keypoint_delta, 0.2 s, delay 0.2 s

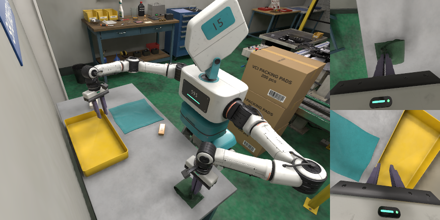R -324 693 810, 11 99 -8, -59 0 -80, 34. L 177 767 410, 0 100 0, -66 0 75, 4. Base. Camera 1636, 4 62 78, 100 -6 0

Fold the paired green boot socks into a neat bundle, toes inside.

R500500500 L502506499487501512511500485 B500500500
